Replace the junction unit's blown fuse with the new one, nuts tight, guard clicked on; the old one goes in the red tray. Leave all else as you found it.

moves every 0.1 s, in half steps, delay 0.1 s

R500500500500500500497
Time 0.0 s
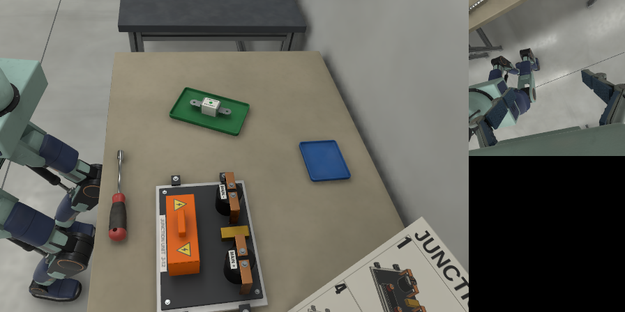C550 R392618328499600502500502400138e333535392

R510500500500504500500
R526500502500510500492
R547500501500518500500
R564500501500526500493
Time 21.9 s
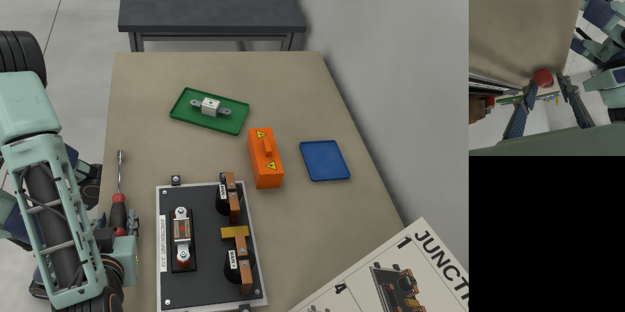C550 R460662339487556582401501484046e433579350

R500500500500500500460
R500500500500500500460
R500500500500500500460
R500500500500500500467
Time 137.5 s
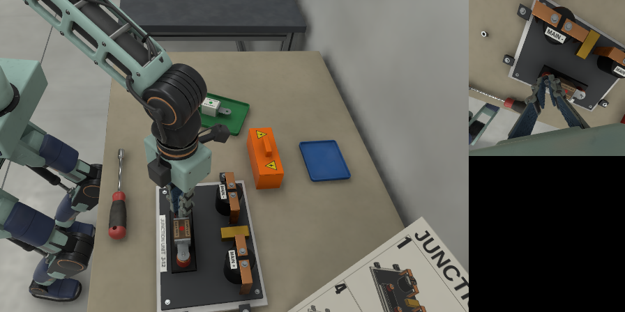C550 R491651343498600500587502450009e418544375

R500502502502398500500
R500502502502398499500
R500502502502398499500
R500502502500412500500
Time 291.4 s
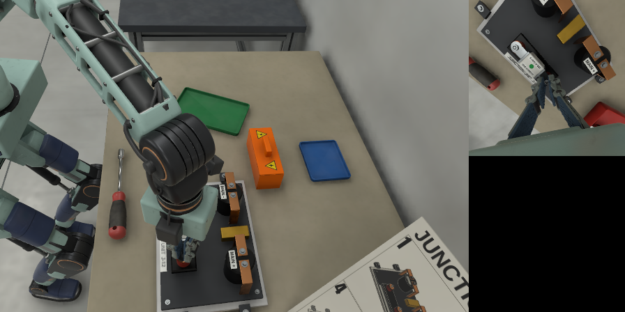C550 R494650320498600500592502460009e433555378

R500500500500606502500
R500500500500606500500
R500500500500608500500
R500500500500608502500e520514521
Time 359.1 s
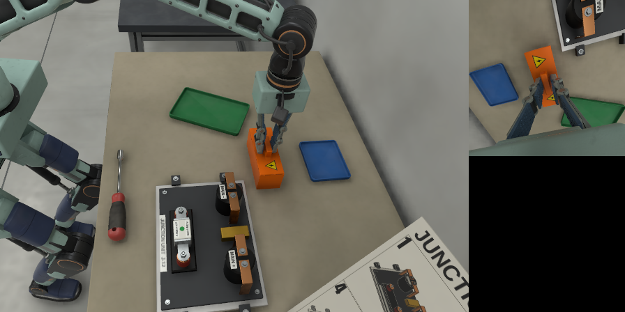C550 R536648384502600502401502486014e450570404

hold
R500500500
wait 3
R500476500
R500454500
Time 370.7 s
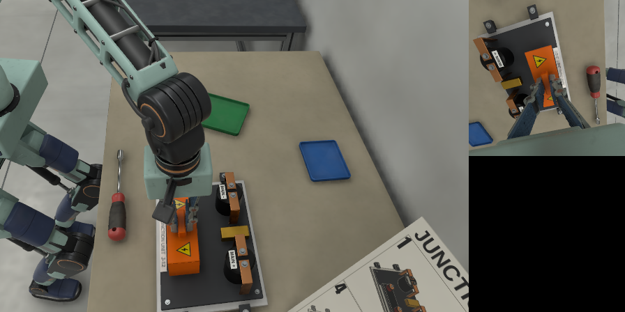C550 R493645331502600502401503486013e429548386

hold
hold
hold
hold
R500496502
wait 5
R498498500500500500517
hold
hold
hold
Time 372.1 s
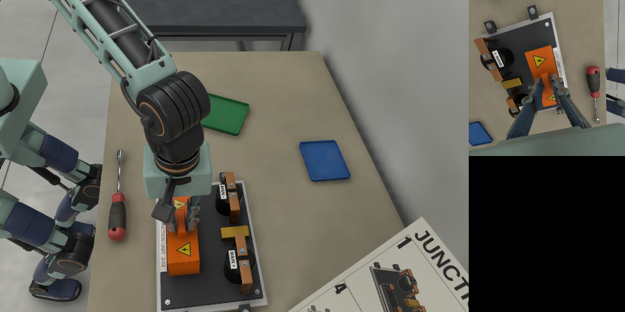C550 R493644331503600502401503486026e429548386

hold
hold
R500478500500500500505
R500454500500500500510
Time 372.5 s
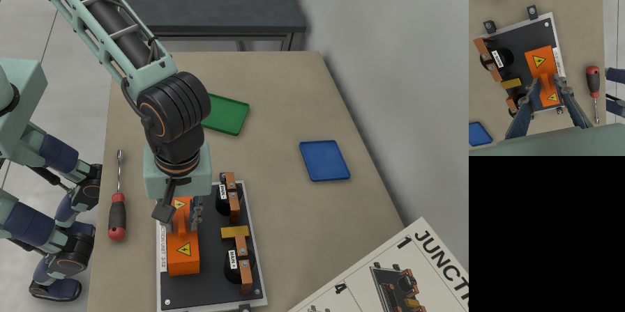C550 R493644331502600502401502486031e429548386

R500440500
R498444500502500500511
R484458498
R464472498500500500523
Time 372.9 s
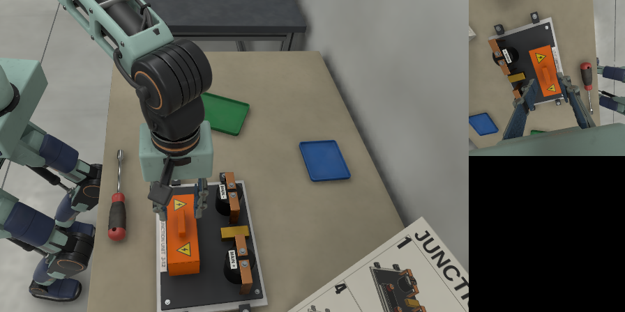C550 R492632331502600502401503486050e426546387

R449472498
R441470496500500500533
R435468495
R431466496500500502530
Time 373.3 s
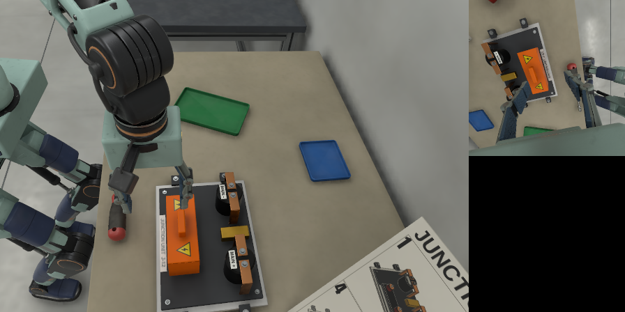C550 R481626330503600502401503486086e418539389

R431464498
R431462496501500502534
R433464495
R437468495501500502519
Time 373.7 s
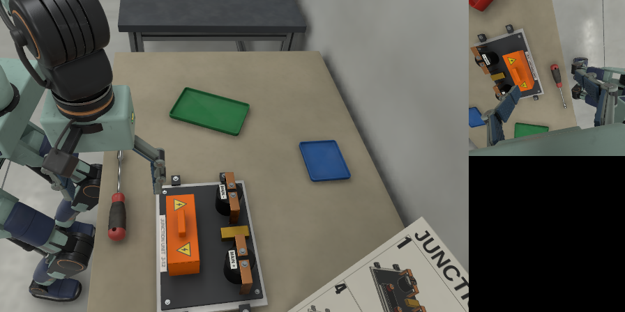C550 R466618330503600502401503486126e406533391

R448474496
R457478498500500500500
R476488498
hold
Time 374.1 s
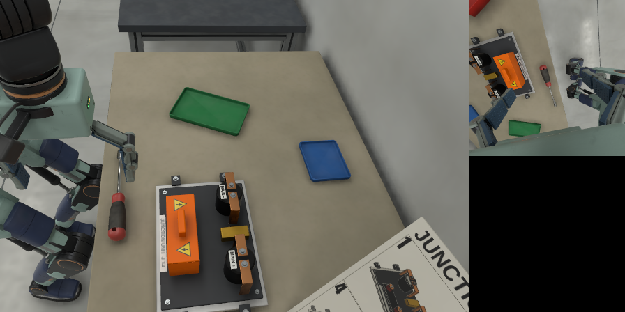C550 R455612329503600502401503486138e396529394

hold
hold
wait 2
R502500500
R502498500
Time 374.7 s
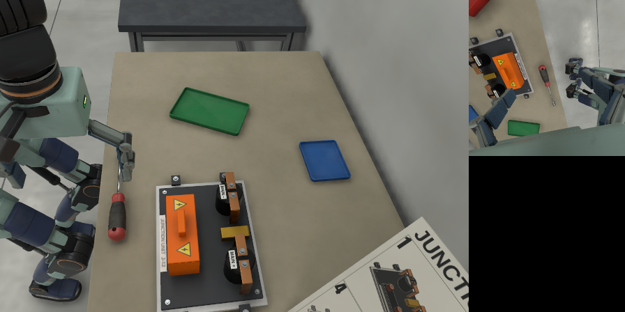C550 R455612329502600502401503486138e397529394

hold
hold
hold
hold
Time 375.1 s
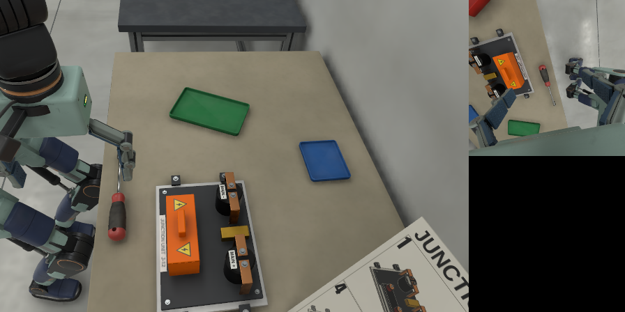C550 R455612329502600502401503486138e397529394

hold
hold
hold
hold
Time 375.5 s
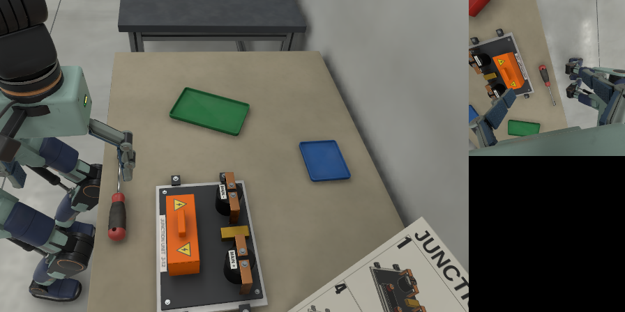C550 R455612329502600502401503486138e397529394

done
